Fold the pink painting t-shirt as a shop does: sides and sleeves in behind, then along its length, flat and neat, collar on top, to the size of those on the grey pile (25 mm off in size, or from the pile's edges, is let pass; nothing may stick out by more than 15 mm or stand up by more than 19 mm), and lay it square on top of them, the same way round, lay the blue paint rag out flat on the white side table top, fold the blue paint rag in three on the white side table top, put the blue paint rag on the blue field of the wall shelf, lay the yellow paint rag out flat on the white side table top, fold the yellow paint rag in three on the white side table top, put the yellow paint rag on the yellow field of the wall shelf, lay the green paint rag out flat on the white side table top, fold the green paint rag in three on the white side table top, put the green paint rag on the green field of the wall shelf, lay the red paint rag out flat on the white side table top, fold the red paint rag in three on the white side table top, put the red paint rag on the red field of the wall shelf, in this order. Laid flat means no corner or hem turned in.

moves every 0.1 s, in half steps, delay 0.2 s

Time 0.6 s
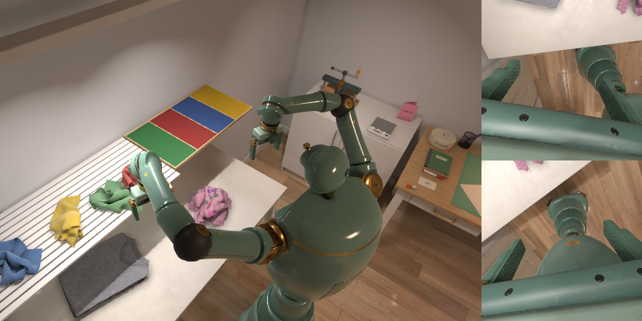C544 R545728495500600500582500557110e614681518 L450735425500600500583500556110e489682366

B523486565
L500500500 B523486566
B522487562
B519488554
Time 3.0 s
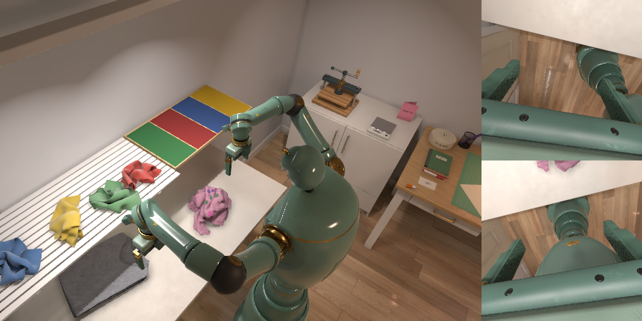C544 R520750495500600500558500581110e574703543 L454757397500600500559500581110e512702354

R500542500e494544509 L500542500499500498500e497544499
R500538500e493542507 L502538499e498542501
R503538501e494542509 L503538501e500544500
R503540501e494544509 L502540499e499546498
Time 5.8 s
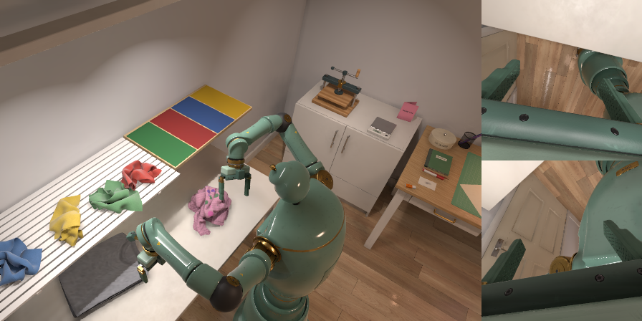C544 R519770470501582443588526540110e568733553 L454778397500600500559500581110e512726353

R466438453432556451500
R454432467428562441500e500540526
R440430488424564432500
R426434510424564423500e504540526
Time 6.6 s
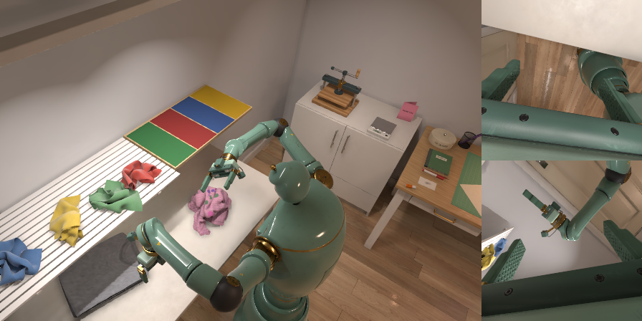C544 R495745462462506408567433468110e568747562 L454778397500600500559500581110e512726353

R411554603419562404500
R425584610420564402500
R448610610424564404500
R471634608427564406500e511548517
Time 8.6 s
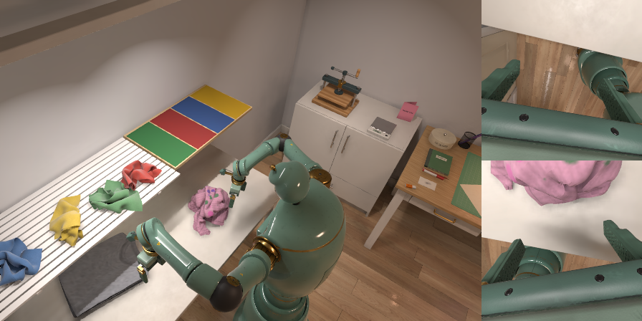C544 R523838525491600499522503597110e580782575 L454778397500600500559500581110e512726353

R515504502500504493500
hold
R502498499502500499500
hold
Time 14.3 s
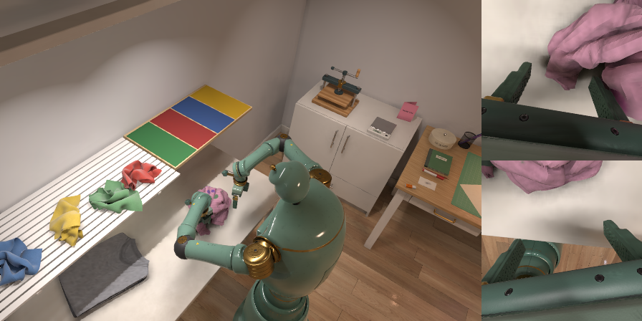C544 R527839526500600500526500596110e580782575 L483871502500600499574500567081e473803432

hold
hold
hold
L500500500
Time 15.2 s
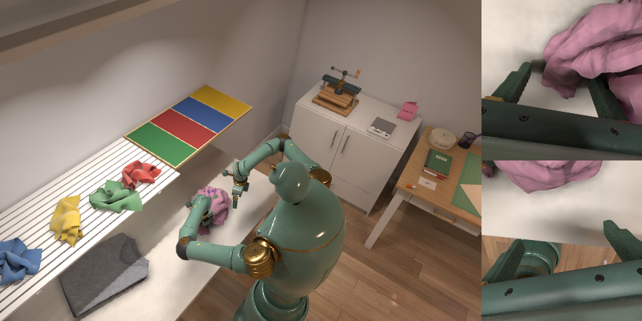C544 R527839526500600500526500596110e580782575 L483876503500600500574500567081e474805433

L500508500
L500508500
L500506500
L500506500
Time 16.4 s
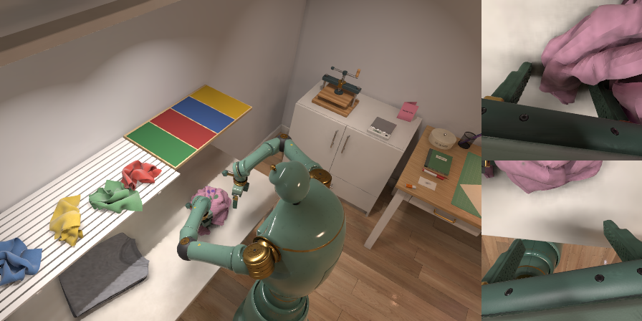C544 R528839526500600500526500596110e580782575 L483878503500600500574500567081e475807433

hold
hold
hold
hold
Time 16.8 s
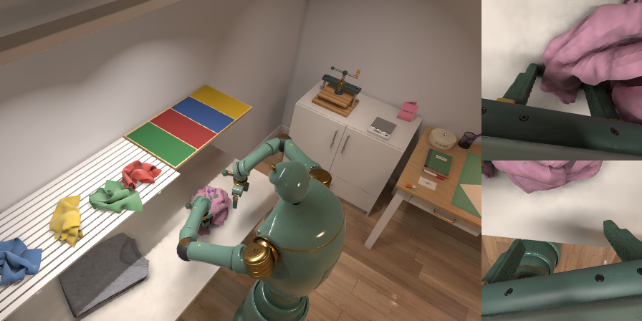C544 R527839526500600500526500596110e580782575 L483878503500600500574500567065e475807433

L501500502500500500484
hold
hold
L500500500500500500490
L500500500500500500490
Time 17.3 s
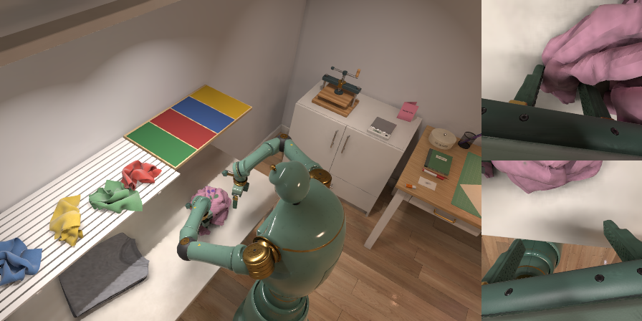C544 R527839526500600500526500596110e580782575 L483878503500600500574500567049e475807433

L499500498500500500492
hold
hold
L502500499500500500490
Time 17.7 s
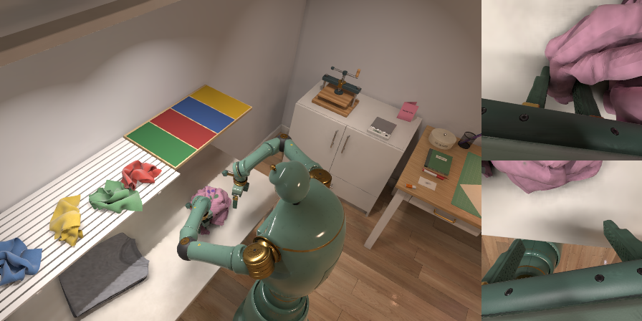C544 R528839526500600500526500596110e580782575 L483878503500600500574500567031e475807433

L502500499500500500490
L500500500500500500494
hold
hold
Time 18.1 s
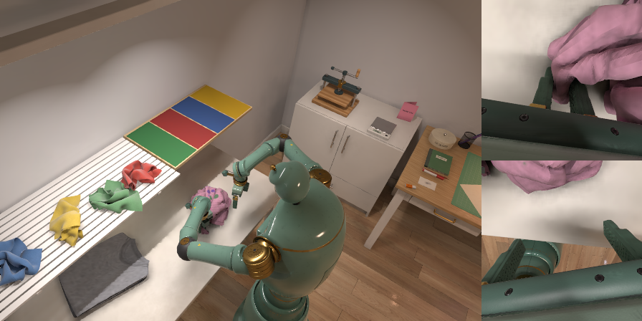C544 R527839526500600500526500596110e580782575 L483878503500600500574500567021e475807433

hold
L502500499500500500492
L502500499500500500492
hold
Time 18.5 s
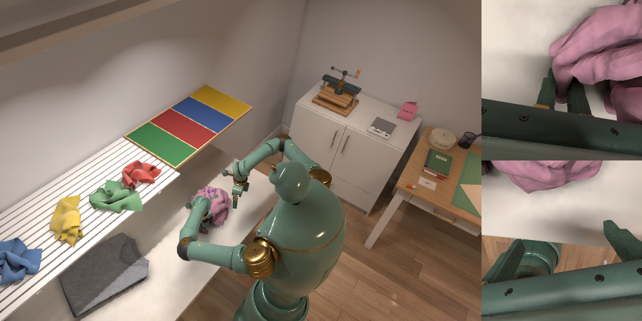C544 R527839526500600500526500596110e580782575 L483878503500600500574500567015e475807433

hold
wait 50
R506498501 L502484499
R510498505 L502464499
R519498507 L502440496
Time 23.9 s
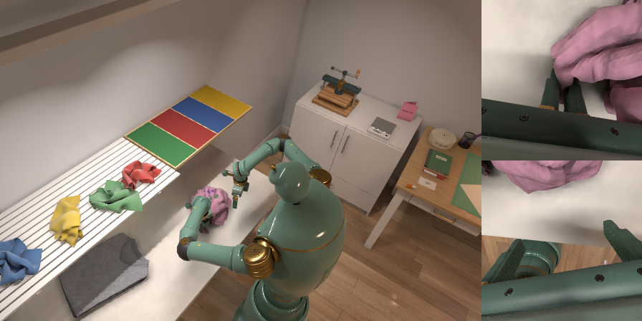C544 R528839526500600500526500596110e581782575 L483877503500600500574500567008e475806433

R525498510 L504422495
R528500515 L507412493500502500500
R528500518 L512410493500506500500
R529500520 L515412490500508500500
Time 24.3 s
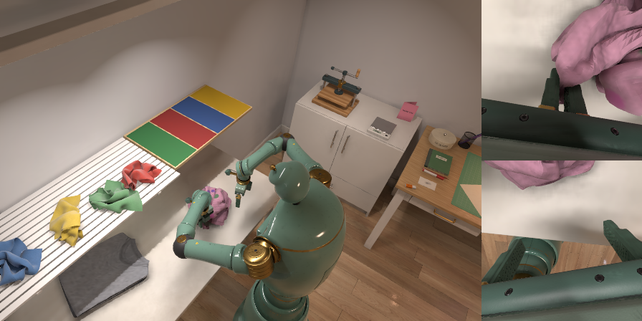C544 R533839529500600500526500596110e586782577 L484862502500600501575500567008e471797431

R528500523 L517416489500510500500
R528500525 L516414488497512499500
R526500524 L513414487497512499500
R525498522500496500500 L514414484499512498500
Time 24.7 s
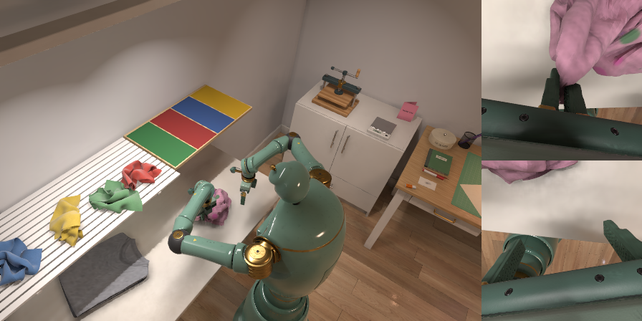C544 R538839533500600500526500596110e592782579 L486845500500600501579500562008e468789430

R524498523500490500500 L514414482500512500500
R523498521500480500500 L512416481500512500500
R524500520502474499500 L510418478499512498500
R523500518502472499500 L506416475499512498500e499450484
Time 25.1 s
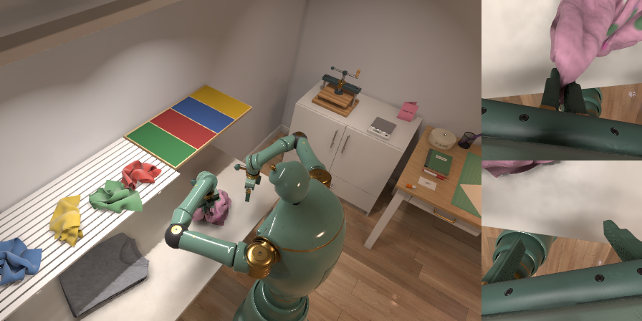C544 R543839538499600500521500598110e601782581 L489827496499600501584500555008e466776428

R522498520500470500500 L505416474498514501500
R522498520500470500500 L506416475498514501500
R522500520500472500500 L507416477499512498500
R517500516500478500500 L507432481499508498500
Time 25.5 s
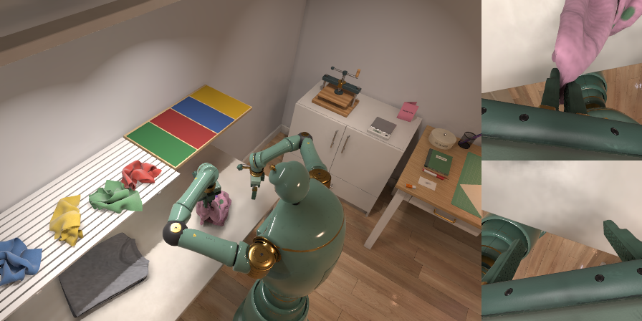C544 R548839543499600500499500600110e608783582 L490809491499600501589500546008e466764424

R511500510500484500500 L505454485500506500500
R508500505 L502476492
hold
hold
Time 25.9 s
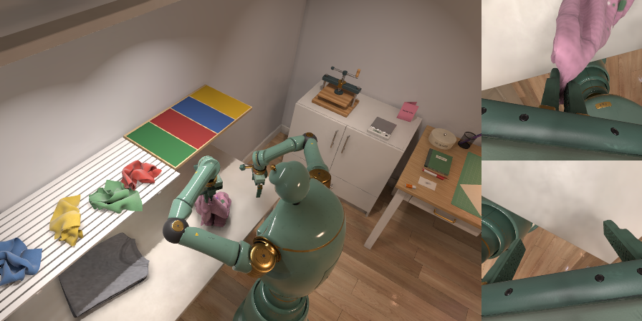C544 R551839546499600500483500599110e614783582 L491796487500600501591500541008e468754420

hold
hold
hold
hold
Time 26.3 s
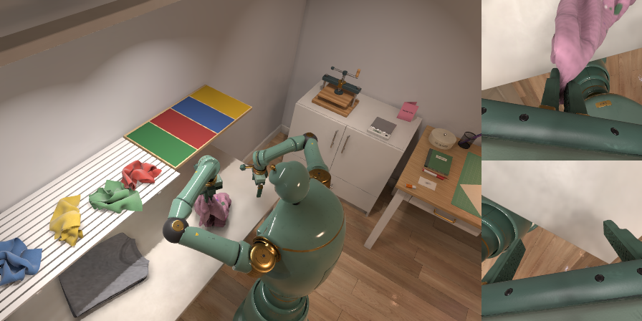C544 R551839546499600500484500599110e614783582 L491796488500600501591500541008e468753420

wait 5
R500498500 L500496500
R500492500e499496498 L499492498e502490499
R500484500e499488498 L498484497e503476493
R501478497e500478496 L500478496e509466492
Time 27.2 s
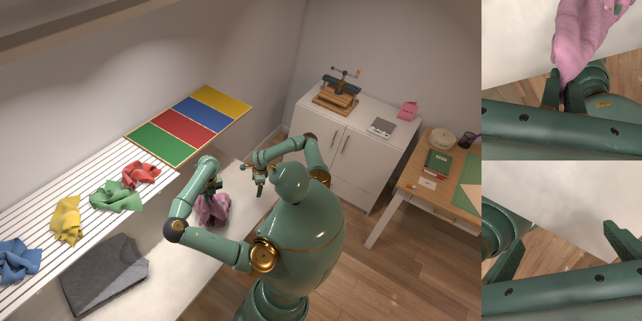C544 R551839546500600500484500599110e614783582 L491796488500600501591500541008e468753420

R501474497e501472494 L501472497e510460494
R502468499e503464493 L501466497e511454495
R502462499e503458493 L501462497e511452495
R500456500e503452493 L502456499e514446496
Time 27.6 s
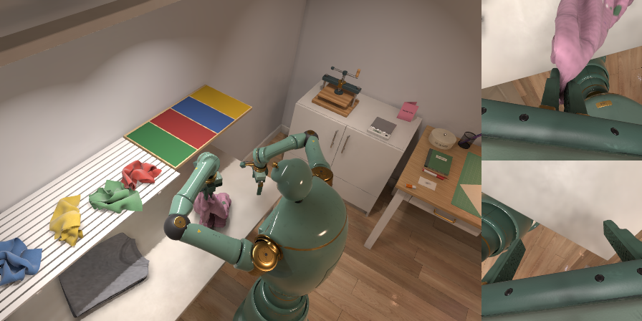C544 R551832546500600500484500599110e615777581 L491789487500600501591500541008e470744418

R502450499e503450493 L502450499e514442496
R502446499e503450493 L502446499e514442496
R500446500e501448494 L500446500e514442496
R500452500e501452494 L500450500e512448497
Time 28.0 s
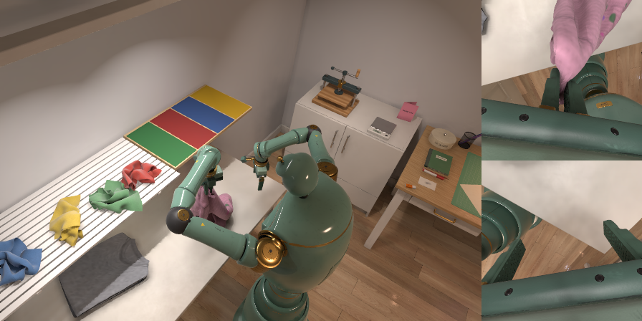C544 R551822546500600500484500599110e615766579 L491779487500600501591500541008e473731417

R500456500e501456494 L502454499e511454498
R502462499e501460494 L502460499e508458497
R502462499e502460496 L500462500e508458497
R502462499e502460496 L500460500e508458497
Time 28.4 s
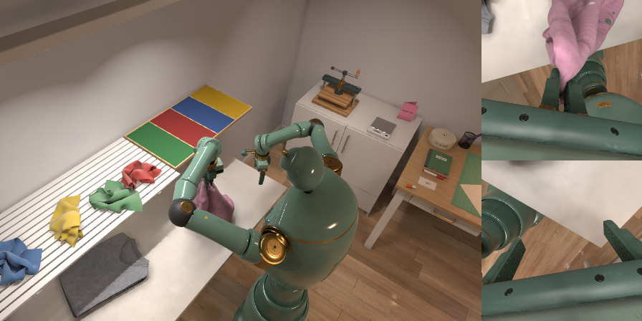C544 R551813546499600500484500599110e616758578 L491770487500600501591500541008e475723417

R500462500e502460496 L501460497e508460497
R500466500e500464496 L501466497e506462499
R502466499e500466496 L500466500e504462500
R502458499e502458496 L500458500e507458500
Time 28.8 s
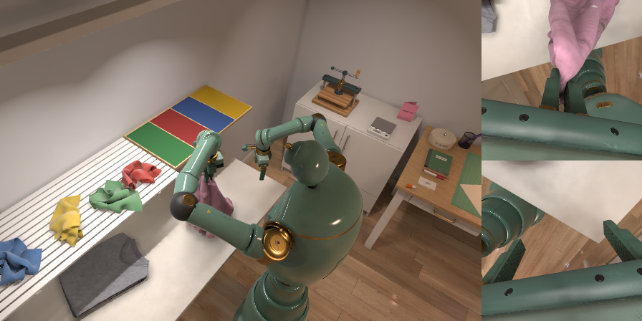C544 R551804546500600500484500599110e616747577 L491761487500600501591500541008e477712416

R500460500e501460497 L502460499e506460499
R499464498e500464496 L502464499e504462500
R499458498e500460496 L500460500e506458501
R500456500e501456497 L500458500e507456500
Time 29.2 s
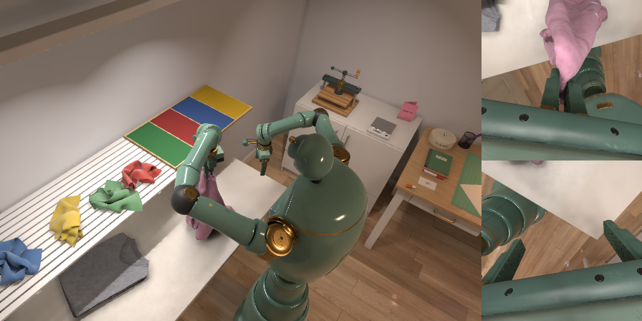C544 R551797546500600500484500599110e617741577 L491754487500600501591500541008e478705416

R503464501e501462497 L502462499e504462500
R502464499e501464497 L502462499e504462500
R500464500e501462497 L500464500e504462500
R502466499e501464497 L499464498e504462500
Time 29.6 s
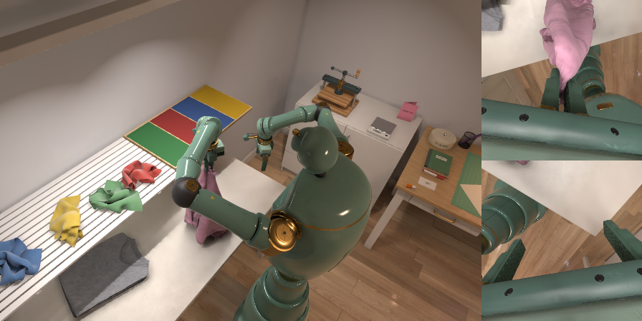C544 R551788546500600500484500599110e617732576 L491745487500600501591500541008e479697416

R502464499e501464497 L499464498e503462501
R500460500e499460498 L502460499e503460501
R500460500e499458498 L502458499e503458501
R502458499e499456498 L500456500e504454500
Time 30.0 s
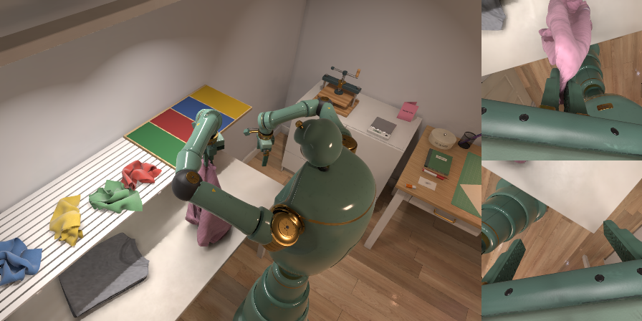C544 R551780546499600500484500599110e617724576 L491738487500600501591500541008e480688415

R502460499e499458498 L500458500e503456501
R500458500e499458498 L502458499e503458501
R500458500e499460498 L502460499e503458501
R502460499e499460498 L500460500e503458501
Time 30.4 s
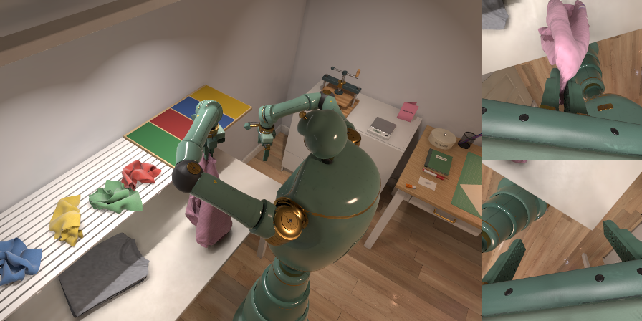C544 R551770546500600500484500599110e617712575 L491727487500600501591500541008e481676415

R502460499e499460498 L500458500e503458501
R500458500e499458498 L502456499e503458501
R502460499e497460499 L502458499500502500500e503458501
R502462499e499462498 L502460499e503460501
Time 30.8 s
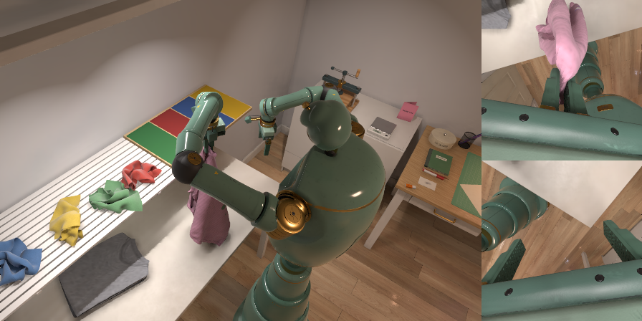C544 R551763546500600500484500599110e617706575 L491720487500600501591500541008e482669415

R502464499e497464499 L502462499e500462500
R500458500e497458499 L500460500e500458500
R499458498e497456499 L500458500e502456499
R501460497e497458499 L501458497e503456501
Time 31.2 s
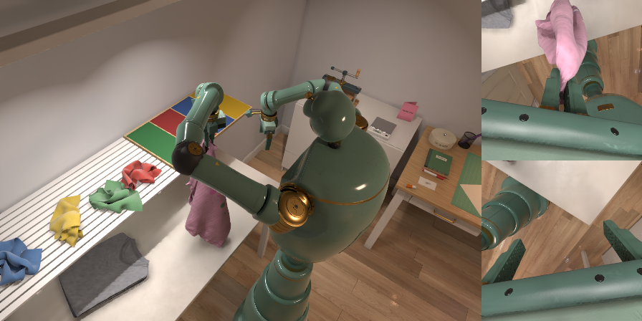C544 R551754546500600500484500599110e618697575 L491711487500600500591500541008e482660415

R502462499e500462500 L501460497e502460499
R502462499e500462500 L502462499e501460502
R502464499e499462498 L502464499e501460502
R500470500e497466499 L500470500e498464501
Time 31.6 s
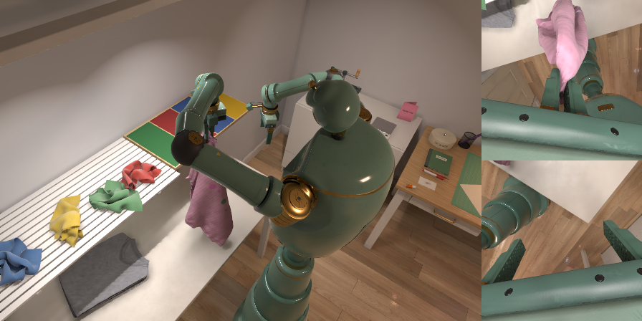C544 R551745546499600500484500599110e617688575 L491702487500600500591500541008e482651415

R500476500e497472499 L500476500e498472501
R502484499 L502482499
R502490499e500490500 L502488499e503488501
hold
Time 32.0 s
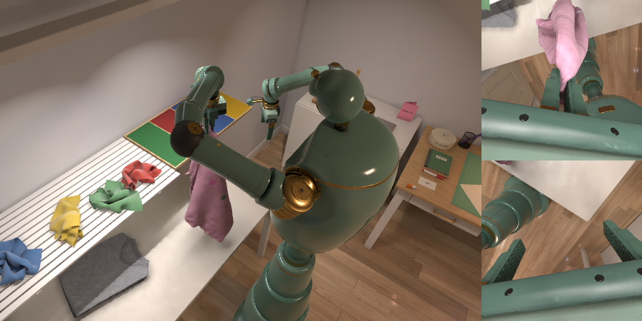C544 R551739546500600500484500599110e617680575 L491697487500600500591500541008e482643415

hold
hold
hold
hold
